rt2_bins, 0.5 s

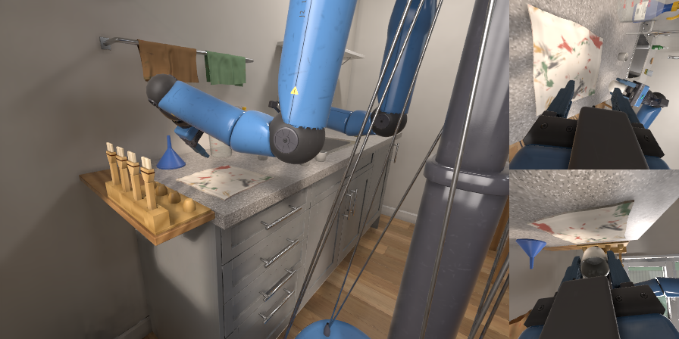R 443 -57 1016, 19 80 -57, -98 14 -13, 48. L 469 136 1054, 24 -72 -65, -1 -67 74, 70. Base. Camera -110 573 1199, 64 -70 -31, -74 -68 1

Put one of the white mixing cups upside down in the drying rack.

0 141 151 141 186 133 147 135 132 101 126 61 133 107 59 128 128 128
